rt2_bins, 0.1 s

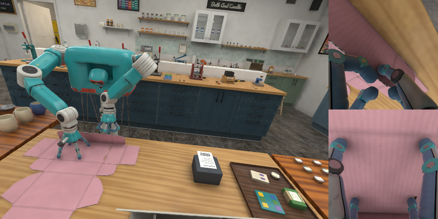R 449 -18 813, 0 0 -100, -67 -74 0, 126, tips 0 -73 123, 72 0 123, 0 72 123, -73 0 123. L 356 135 870, 26 1 -96, -96 -5 -26, 4, tips 0 -2 122, 19 0 91, 0 -19 91, -19 0 91. Base. Camera 1075 429 1387, -91 2 -41, -2 100 9

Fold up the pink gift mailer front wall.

0 128 128 128 128 128 128 0 128 128 128 128 128 128 128 128 128 128 128 128 131 128 127 128 130 128 254 128 128 128 128 128 128 128 128 128 128 128 128 128 128 128
